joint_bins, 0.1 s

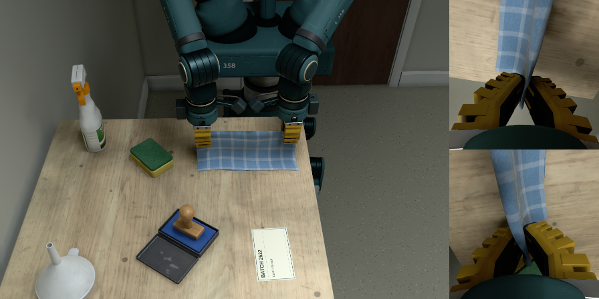R joints 3 37 6 101 -33 47 -66, 560 -183 76, 0 0 -100, 100 3 0, 1. L joints -12 46 9 97 -34 50 -44, 554 17 77, 1 0 -100, -100 -3 -1, 1. Torso joints 131. Camera 1406 -123 866, -71 -1 -70, 0 100 -2

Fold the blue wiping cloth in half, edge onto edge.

127 127 125 138 124 120 133 2 126 128 126 138 125 120 134 2 128
